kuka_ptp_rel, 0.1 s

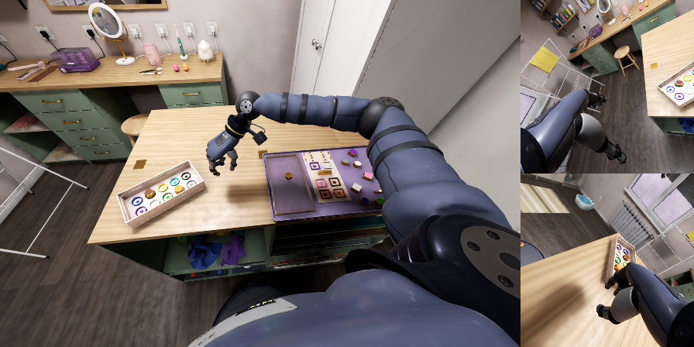R joints 83 37 -88 94 109 -60 -46, 508 -59 87, 1 0 -100, -9 100 0, 20, tips 15 23 125, 15 71 125, 7 43 74, -10 41 64, -21 40 59. L joints 86 96 -49 126 86 -94 44, 381 421 309, 0 0 -100, -97 -26 0, 96, tips 15 12 123, 21 -106 124, 4 -106 125, -13 -107 122, -28 -104 102. Torso joints 691. Camera 121 -28 536, 58 -23 -78, -37 -93 0

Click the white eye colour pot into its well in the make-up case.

R: PTP_REL {A1 -0.41, A2 3.48, A3 0.32, A4 1.38, A5 0.92, A6 -0.82, A7 -2.21}
R: GRIP(20.6)
R: SET_little({little_x 1.0, little_y -1.1, little_z 1.0})
L: PTP_REL {A1 -0.06, A2 0.13, A3 -0.11, A4 0.03, A5 -0.02, A6 0.20, A7 -0.04}
